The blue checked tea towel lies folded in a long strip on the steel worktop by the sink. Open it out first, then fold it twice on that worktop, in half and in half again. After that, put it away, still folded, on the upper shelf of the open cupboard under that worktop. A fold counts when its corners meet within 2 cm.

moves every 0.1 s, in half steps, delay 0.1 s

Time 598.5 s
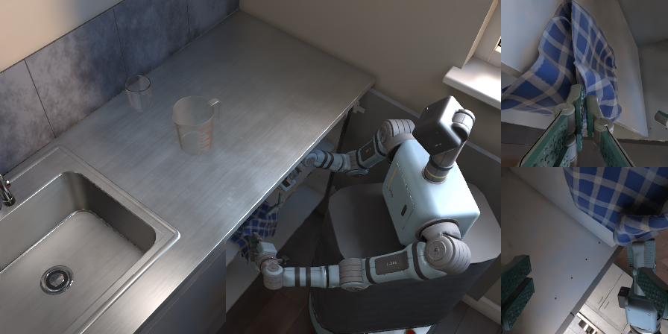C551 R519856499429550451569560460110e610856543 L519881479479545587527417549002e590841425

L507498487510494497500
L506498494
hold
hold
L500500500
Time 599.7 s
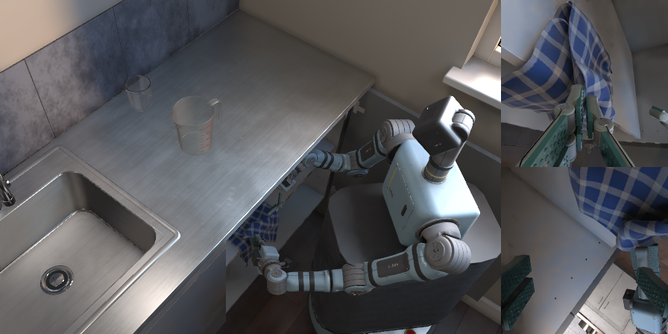C551 R519856499428550451569560460110e610856543 L520881477477541588524414546002e593844423

L498498507
L499498504500500500512
L499496504
L499496504
L502494506
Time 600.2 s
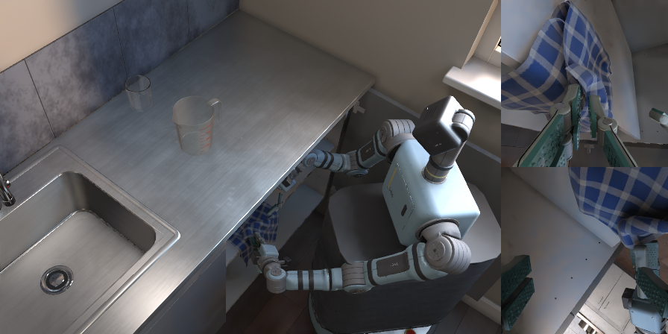C551 R519856499428550451569560460110e610856543 L520880478477541588524414546014e592844424

L501494504
L494496502
L487498500500498500500
L485498498
L485496498500496500500
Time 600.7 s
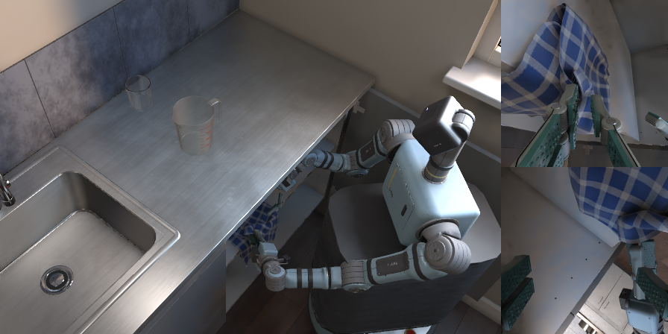C551 R519856499428550451569560460110e610856543 L519879479476541588524414546014e591843424

L485496498
L483498499
L483498499500498500500
L485496498500496500500
L485496498
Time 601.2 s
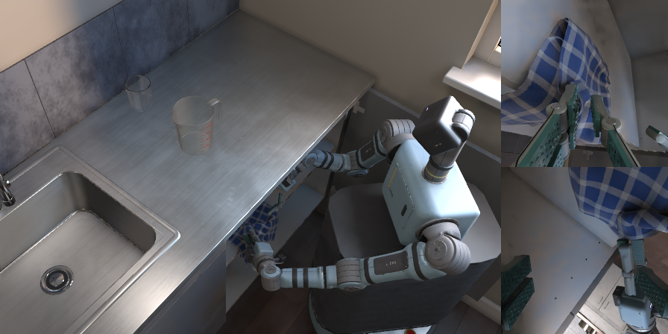C551 R519856499428550451569560460110e610856543 L515879479475540588523414546014e587839424

L485496498
L491498499497498499500
hold
hold
hold
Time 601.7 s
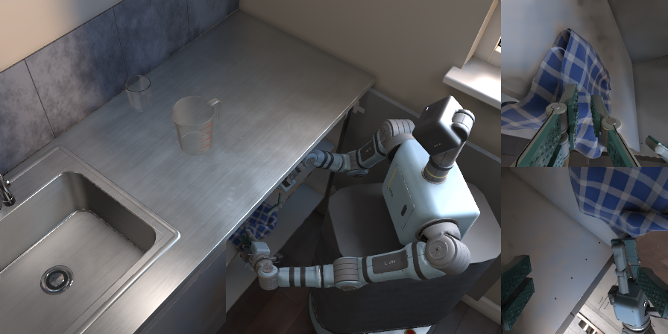C551 R519856499428550451569560460110e610856543 L512878478473541587521414547014e585837423

hold
hold
L500500500
hold
hold
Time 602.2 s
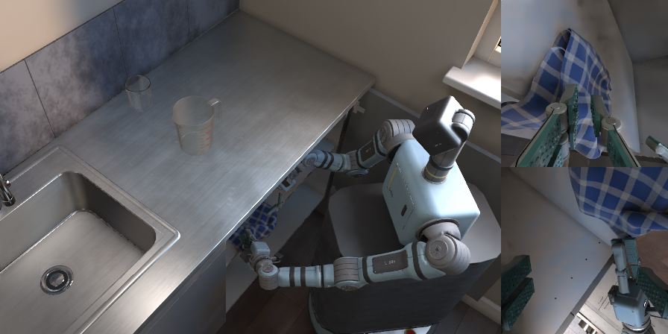C551 R519856499428550451569560460110e610856543 L512878479473541587521414547014e585837423

hold
hold
R492514521510504499460 L503500491506496494516
R487530544523508499460 L509498482511494488500
R486538555527510500460 L512498477512494486500
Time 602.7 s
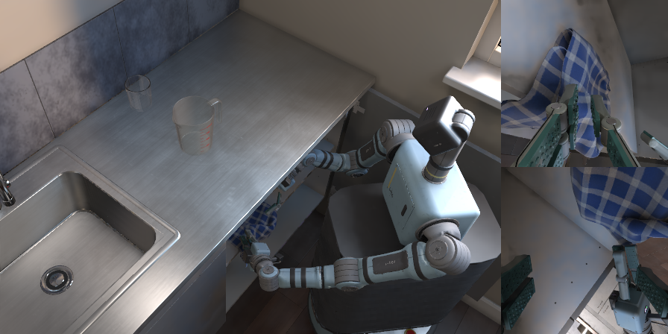C551 R517858502428552455569562462104e610855543 L512878477473540588518413545017e585837423

R486538555527510500460 L510498478512494486500
R486538555527512500460 L510500478512492486500
R485538553529512497460 L512500477512494486500
R489540545529508497460 L519502475512500486500
R493544538529504497478 L526506471510504484500
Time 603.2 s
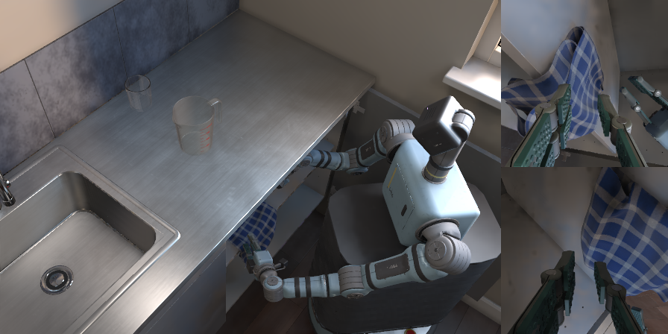C551 R514868516426562475567569473011e611855545 L515878471472534590504407536030e589842419

R496546533527504498500 L531508471510506484500
R496546528524504497500 L529508472510508484500
R500538519516502497500 L520506483
R500528506
R500526500
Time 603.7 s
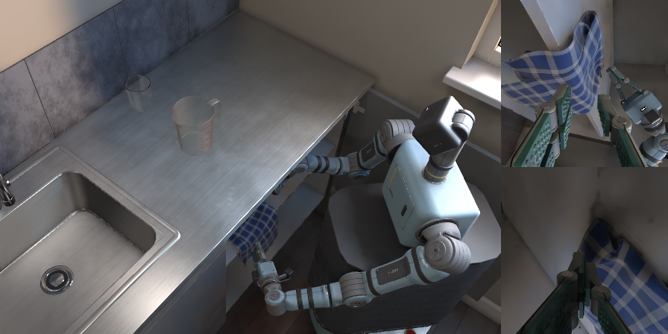C551 R513879523427567488568572485000e612856541 L522880465480530593494405530030e590843414

R502524499 L500498500
R503514501
hold
R500500500
hold
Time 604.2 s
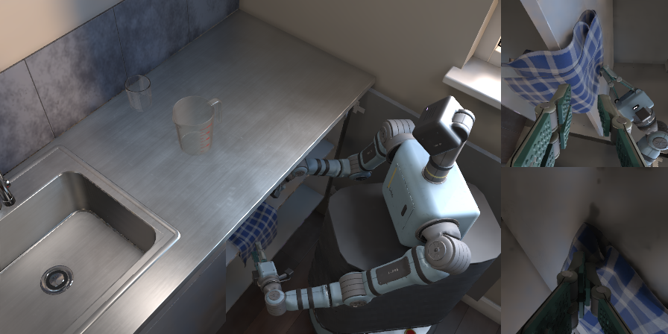C551 R513883523427567488568572485000e613857540 L522880465480531593494405530030e590843414

hold
hold
R500500500
R500502500501502502500
R500504500
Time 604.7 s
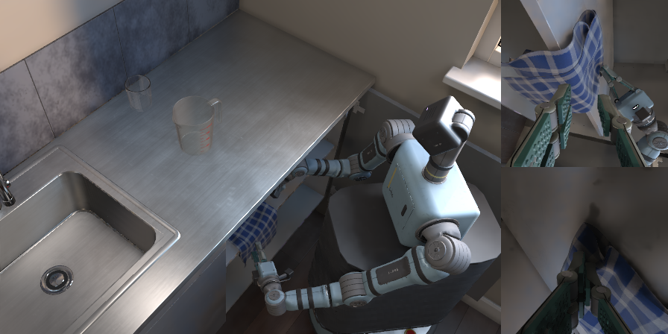C551 R513883523427567488568572485000e613857540 L522880465480531593494405530030e590843414

hold
R497502505
R492502515500502500500
R488502523500504500500
R486502523500504500500
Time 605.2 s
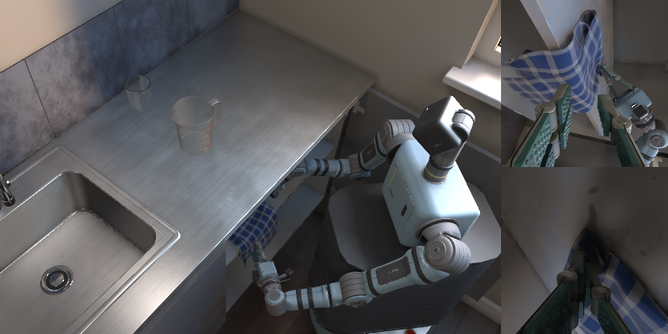C551 R512884525426567490567572484000e613857540 L522880465480531593494405530030e590843414

R487504525500504500500
R487502525500504500500
R487502525500506500500
R488502523
R488502523502504499500
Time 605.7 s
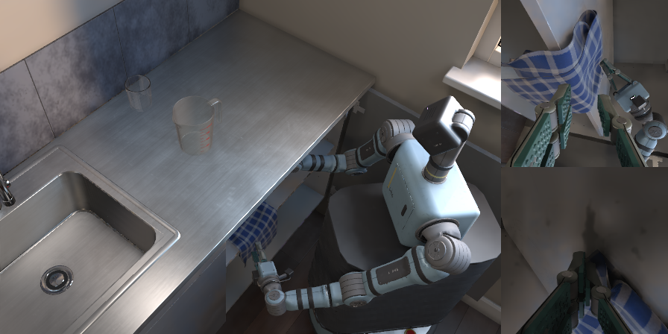C551 R508885532426567492567572480000e610855544 L522880465480531593494405530030e590843414

R487502525502504499500
R487502525500506500500
R489504524
R491502518
R496500508
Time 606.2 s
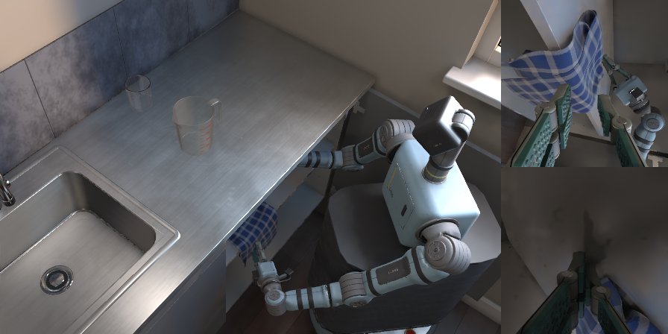C551 R505886538426567495566572479000e607853547 L522880465480531593494405530030e590843414

hold
hold
R500496500
R500482500494508500500
R500468500487514500500
R500460500483516499500
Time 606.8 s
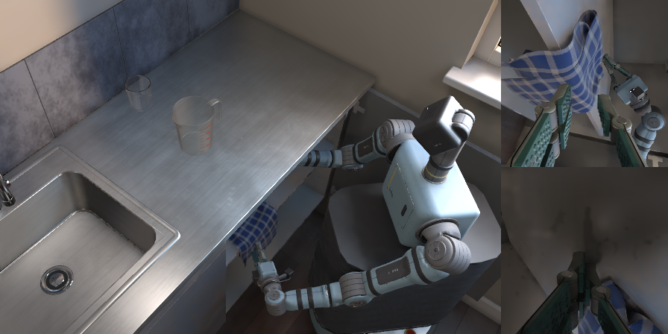C551 R504884538426567495566571476000e607853547 L522880465480531593494405530030e590843414

R499460498480516498540
R500470494479520494540
R500482487478522490540
R500488485476522489540
R500488485476522491534
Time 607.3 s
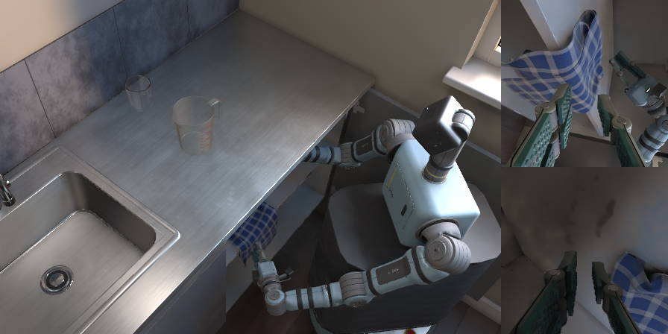C551 R505876537428569496563562453026e604851548 L522880465480531593494405530030e590843414

R500488485476522489500
R501488483477522488500
R501488483477522488500
R502490485477522488500
R507500487477522488500
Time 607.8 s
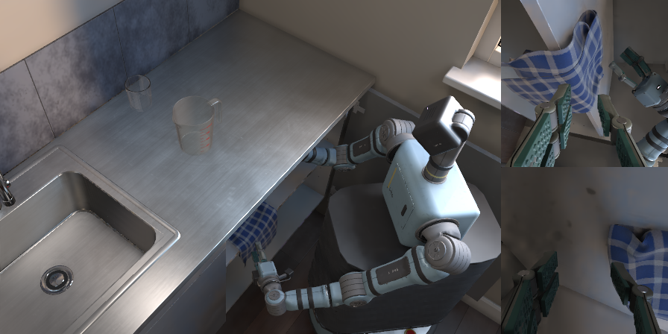C551 R505873533434575494555544429060e599851545 L522880465480531593494405530030e590843414

R513514488480522490500
R515520487482522491500
R515520487482522491500
R515520489482524489500
R515520489484522490500
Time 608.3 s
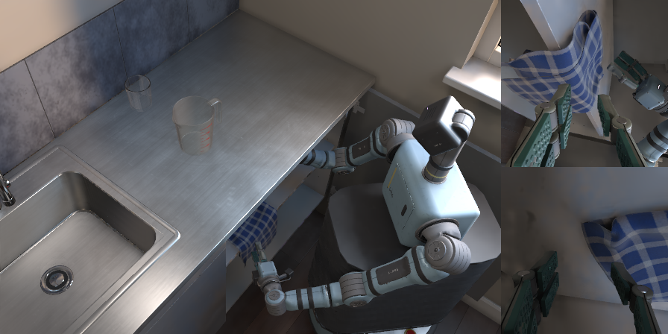C551 R508876530440580493542524412060e598851542 L522880465480531593494405530030e590843414

R510518493489514493500
R503516497
R500516500
R500518500
R500518500
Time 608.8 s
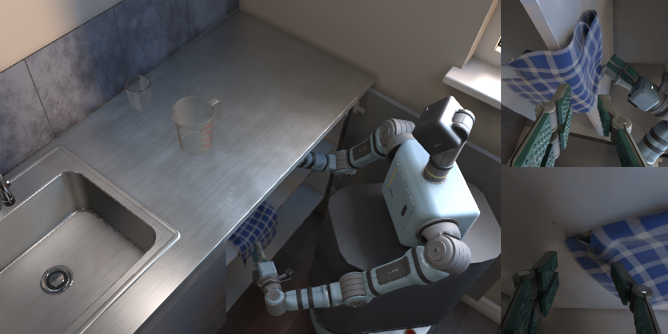C551 R510881528443582493533515407060e599853540 L522880465480531593494405530030e590843414

R500514500
R500508500
hold
hold
R503502501
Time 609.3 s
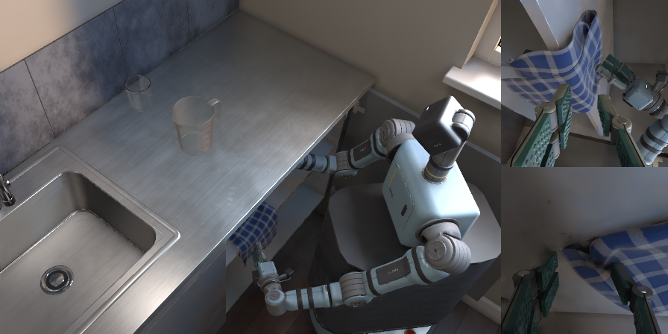C551 R509884528443582493533515407060e600853539 L522880465480531593494405530030e590843414

R503504501
R501506502
R500506500500498500500
hold
R501504502500500500500
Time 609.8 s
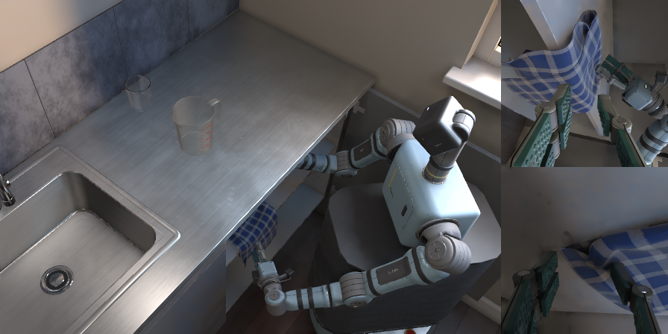C551 R510884528443582492534515407060e600853540 L522880465480530593494405530030e590843414

R501504502
R500506500
R497506505
R492506513
R486504521502502499500
